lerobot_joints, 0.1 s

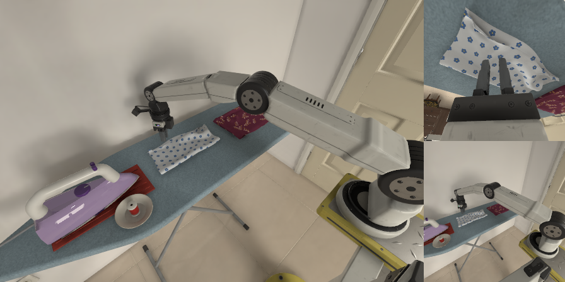R joints -18 72 39 1 68 -24, 722 201 946, 1 2 -100, 66 -75 -1, 14. Camera 173 426 1452, 56 -47 -68, -65 -76 0
{"j1.pos": -17.8, "j2.pos": 71.9, "j3.pos": 39.0, "j4.pos": 1.3, "j5.pos": 68.2, "j6.pos": -23.7, "grip.pos": 21}

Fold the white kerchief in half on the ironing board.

{"j1.pos": -20.7, "j2.pos": 75.2, "j3.pos": 34.9, "j4.pos": 0.3, "j5.pos": 68.1, "j6.pos": -11.5, "grip.pos": 21}
